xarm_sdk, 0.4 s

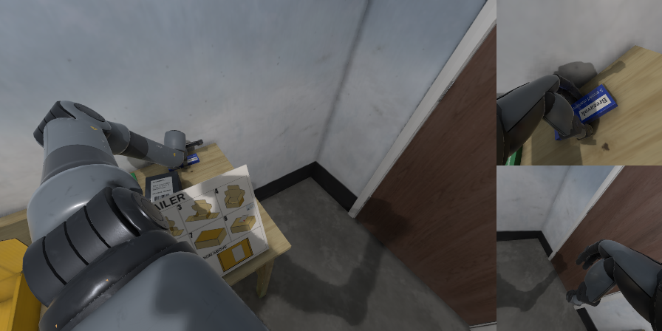R 545 -244 352, 8 2 -100, 97 25 9, 57, tips 17 10 123, 27 83 124, 6 84 125, -16 83 121. L 397 731 16, 0 0 -100, -31 -95 0, 53, tips 16 -10 124, 27 -79 124, 6 -81 124, -16 -81 121. Base. Head 43 46. Camera 109 55 674, 51 48 -72, 68 -73 0
right.set_servo_cartesian([544.9, -243.8, 351.9, 175.0, -0.2, 104.3])
right.set_gripper_position(503)
right.move_thumb(16.7, 10.1, 123.2)
right.move_index(26.9, 83.0, 124.4)
right.move_middle(5.6, 83.8, 124.6)
right.move_ring(-15.9, 83.4, 121.3)
left.set_servo_cartesian([397.1, 730.8, 16.2, 179.9, 0.0, -17.8])
left.set_gripper_position(473)
left.move_thumb(16.4, -10.4, 123.8)
left.move_index(26.5, -79.4, 124.3)
left.move_middle(5.6, -81.1, 124.4)
left.move_ring(-15.6, -80.6, 120.8)
base.move(0.0, 0.0, 0.0)
head.move(43.0, 45.7)

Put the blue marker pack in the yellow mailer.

right.set_servo_cartesian([545.0, -243.9, 351.8, 175.0, -0.2, 104.3])
right.set_gripper_position(501)
right.move_thumb(16.8, 10.6, 123.1)
right.move_index(27.2, 83.1, 124.4)
right.move_middle(5.6, 83.9, 124.7)
right.move_ring(-16.1, 83.5, 121.3)
left.set_servo_cartesian([397.5, 729.2, 40.6, 179.9, 0.0, -18.0])
left.set_gripper_position(269)
left.move_thumb(17.9, -32.4, 120.0)
left.move_index(25.5, -66.8, 122.7)
left.move_middle(5.6, -73.5, 123.3)
left.move_ring(-15.1, -72.9, 120.7)
base.move(0.1, 0.0, 0.0)
head.move(42.9, 45.7)
